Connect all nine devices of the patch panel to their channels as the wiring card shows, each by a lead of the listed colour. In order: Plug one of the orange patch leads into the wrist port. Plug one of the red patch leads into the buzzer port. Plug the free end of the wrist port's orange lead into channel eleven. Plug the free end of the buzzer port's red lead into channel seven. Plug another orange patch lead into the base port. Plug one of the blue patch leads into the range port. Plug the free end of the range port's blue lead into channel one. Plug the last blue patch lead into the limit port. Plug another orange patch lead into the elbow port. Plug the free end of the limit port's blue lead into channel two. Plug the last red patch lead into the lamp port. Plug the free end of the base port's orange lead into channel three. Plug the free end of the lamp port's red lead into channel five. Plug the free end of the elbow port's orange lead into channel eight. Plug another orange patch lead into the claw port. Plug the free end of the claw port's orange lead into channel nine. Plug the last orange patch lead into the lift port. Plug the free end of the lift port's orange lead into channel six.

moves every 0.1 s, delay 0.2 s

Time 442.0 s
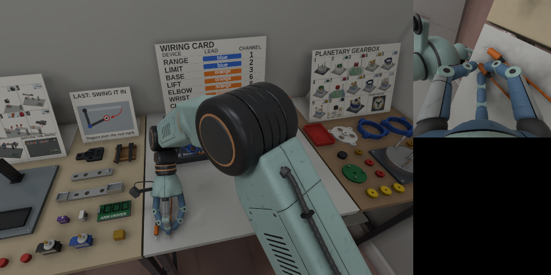C546 R473648304505570429495572570013t500481646i512504646m488504646e512546298

hold
hold
hold
hold
hold
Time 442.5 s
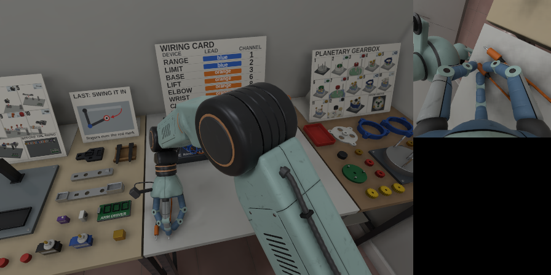C546 R473648304505570428495572569013t500481646i512503644m489502644e512546298

R500494500
R500487501501499500500
R502481505506499498500
R503477509512498496500
R505477514519497495500
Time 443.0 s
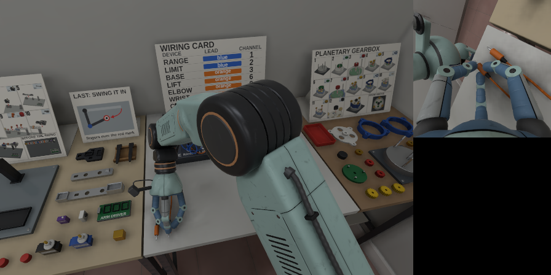C546 R474645305506571430495570571013t500481646i512503644m489503644e512544297

R506478518524497494500
R508479521526497493500
R508481521527498493500
R508482523527498495500
R509482524527498496500
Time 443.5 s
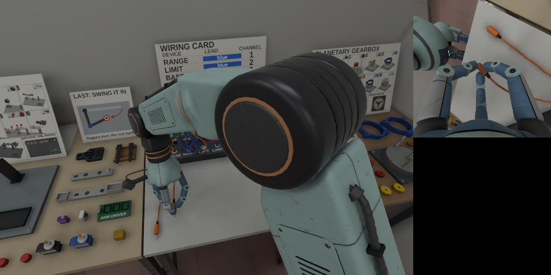C546 R477633315518591464497537593013t500481646i512503644m489503644e518531286

R510483525528498497500
R510484527529498498500
R512485529528498500500
R513486532528497501500
R514488536528497503500
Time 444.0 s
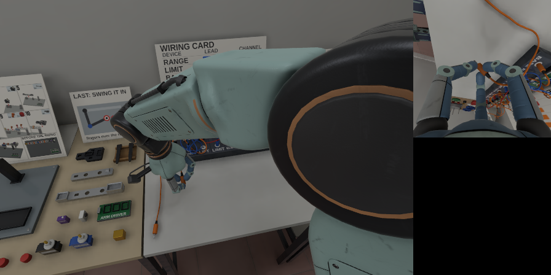C546 R483624331524596514495486599013t500481646i512503644m489503644e525521273

R515489540527496505500
R516492543525495507500
R517495545523495509500
R517500545518494510500
R517504543514494509500
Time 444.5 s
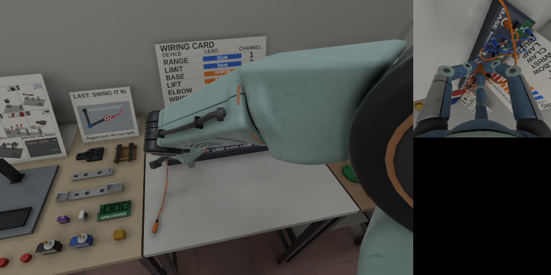C546 R491617353513580559492441581013t500481646i512503644m489503644e534516267

R514508534509495507500
R510510524505496505500
R506507513503498503500
hold
hold
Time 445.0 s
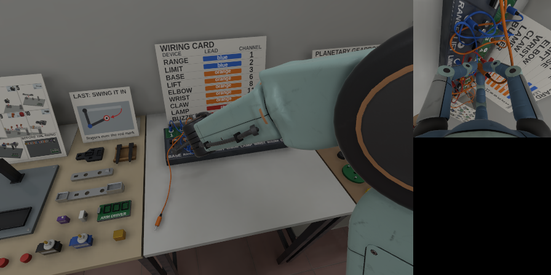C546 R497620372497568573495427568013t500481646i512503644m489503644e536518272

R500501500
hold
hold
hold
hold
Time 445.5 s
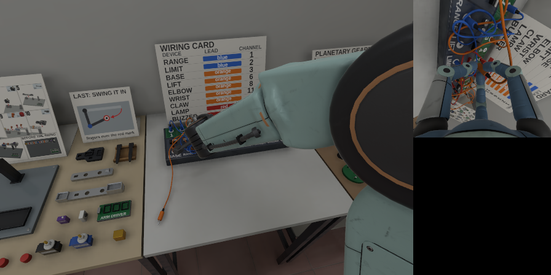C546 R497620372497567574495426567013t500481646i512503644m489503644e535518273

hold
hold
R499506496500500501500
R497513492501500502500
R498516494501500502500
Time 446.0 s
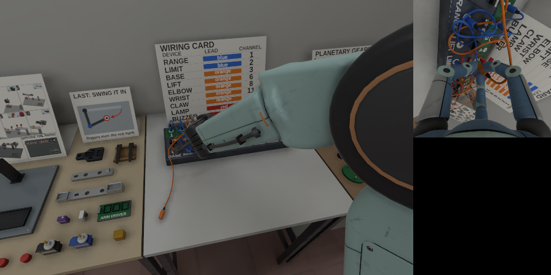C546 R497621372497567574495426567013t500481646i512503644m489503644e535518273

R500516498
R502514500
R503513500
R504512501
R504510502
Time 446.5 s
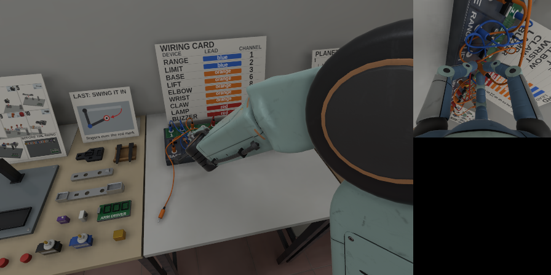C546 R497629370495567574497426567013t500481646i512503644m489503644e533520276

R502506501
R500502500
hold
hold
hold
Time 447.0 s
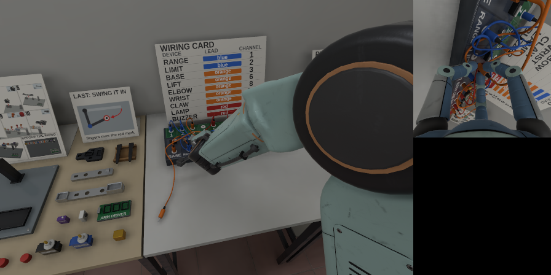C546 R499633370495567574497426567013t500481646i512503644m489503644e532522279

R500503500499500500500
R499506501498500501500
R496505502
R494502502
R492501502
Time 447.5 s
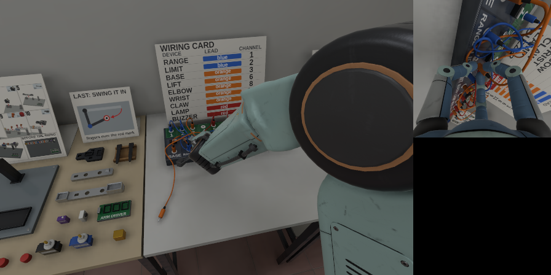C546 R498634371495568573498427568013t500481646i512503644m489503644e532522280

R491501502
R489500503
R490500503
R493500502
hold
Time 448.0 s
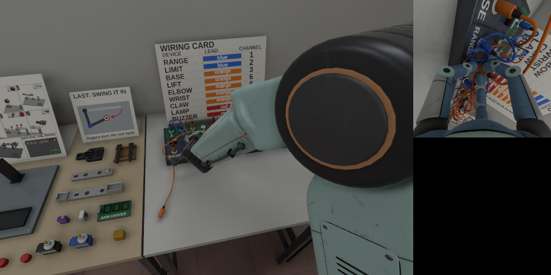C546 R493635372495568573498427568013t500481646i512503644m489504644e530524281

hold
hold
hold
hold
R502497499501500503500
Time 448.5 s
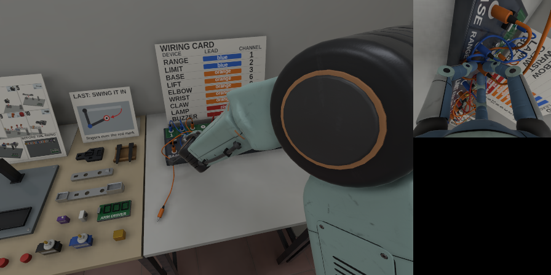C546 R492635372495568573498427568013t500481646i512503644m489504644e529524282

R504494499501500506500
R507495499500500505500
R510497499
R511499499
R510499500
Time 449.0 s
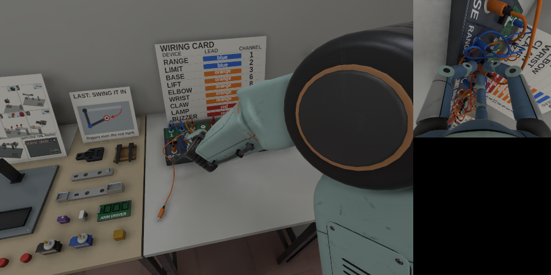C546 R494633372491567574502426568013t500481646i512503644m489504644e531523280

hold
R503500500
hold
R500500500
hold
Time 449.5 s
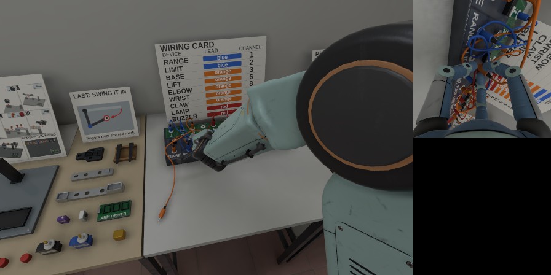C546 R498633372491567573502426568013t500481646i512503644m489504644e533522279

hold
R499503501500500501500
R499505502
R499505502500500501500
R500503501
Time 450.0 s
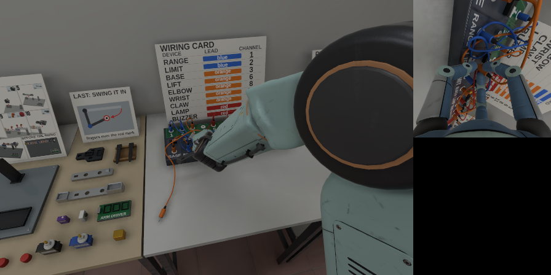C546 R498633372490567573503426568013t500481646i512503644m489504644e533522280

R500503501
R500504500
R500504500
R500503500
R500502500
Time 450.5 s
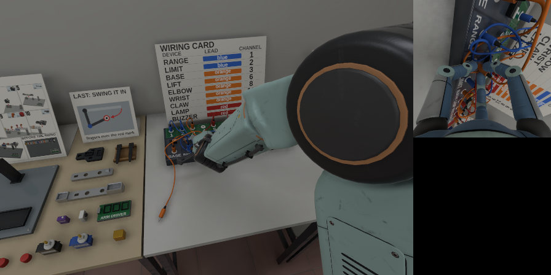C546 R498635372490567573503426568013t500481646i512503644m489504644e532523281

hold
hold
R500502500498500498500
R500502500495500497500
R499502500493500498500
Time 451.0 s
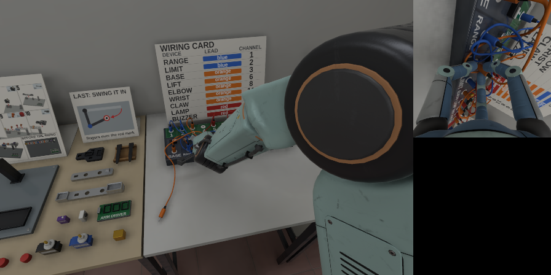C546 R498636372490567573503427568013t500481646i512504644m489504644e532523282

R499502501492500499500
R499504500494500499500
R499506500
R500506500
hold
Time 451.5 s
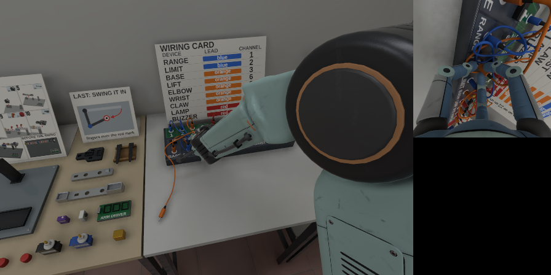C546 R497637372492575566501434575013t500482646i512505644m489505644e532523282

hold
Rt500497501
hold
hold
R500502501t500495502i507506503m492505503
R500501501i509507503m491506503
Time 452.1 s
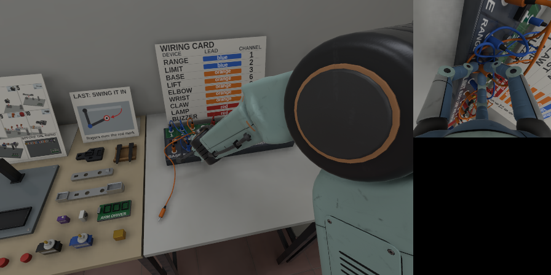C546 R497637372492575566501434575012t500483645i512505644m489506644e532524282

R500499501t500494502i509508504m490507504
R500497500t500493502i505504502m495504502
R500498500t500493502i500501500m499500500
Ri498498499m502498499
hold
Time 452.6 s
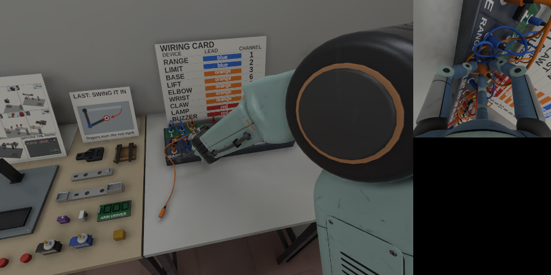C546 R497637372492575566501434575028t500481646i520512648m480512648e532523282

hold
hold
R500495498
R501490496499500500500
R501487496498500500500
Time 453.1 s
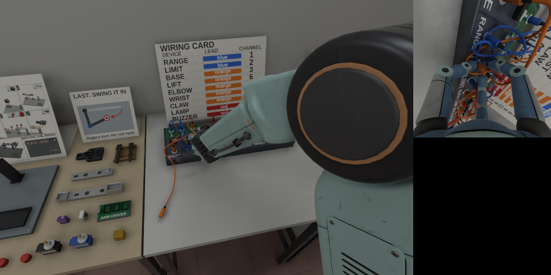C546 R497636372492575566501434575026t500479646i518511647m482510647e532523282

R501486498497500499500t500502500
R501487502494500499500t500503499
R501488506492500499500t500504499
R501490508491500499500t500502499
R501492509490500499500
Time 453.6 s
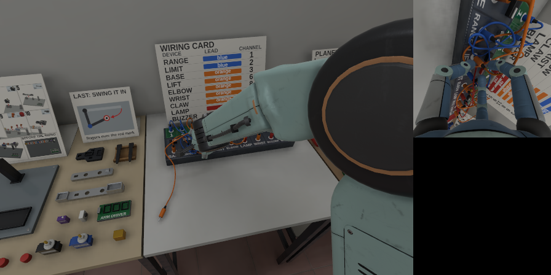C546 R498630371493578562500438579027t500477647i518510647m482510647e535520277

R499494507491499499500
hold
Ri499501500
hold
hold
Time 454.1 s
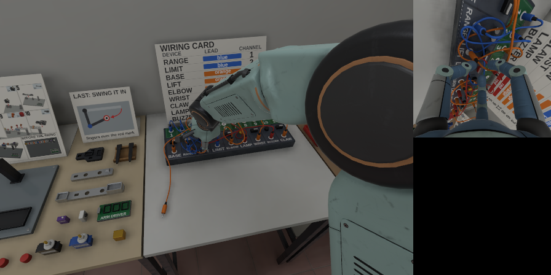C546 R498626375494586550499450586026t500479647i518509647m482510647e535521279

hold
Ri500502500
Rt500492500
Rt500489500
Rt500490500
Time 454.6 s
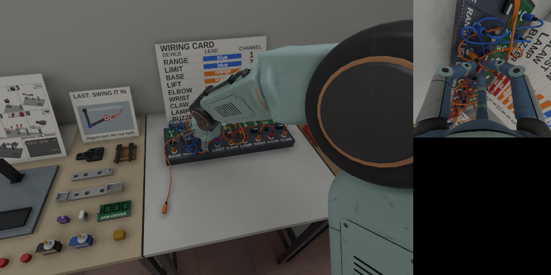C546 R498626375494586550499450586025t500479646i517510647m482510647e535521279

hold
hold
hold
hold
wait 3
R499509502
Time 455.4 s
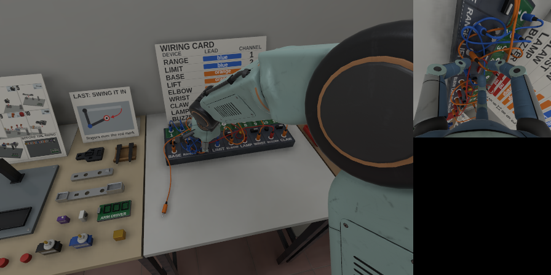C546 R498626375494586550499450586033t500468647i518510647m482510647e535521279

R499518504
R499519505
R500514503
R500510501
R499508500
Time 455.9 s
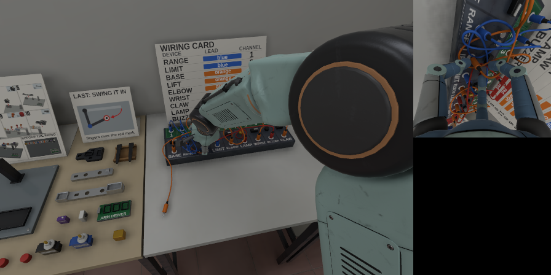C546 R498633376494586550499450586033t500468647i518511647m482510647e533524283

R495505501
R491501503
R489501504t500498501
R488500504
R488499503t500497501
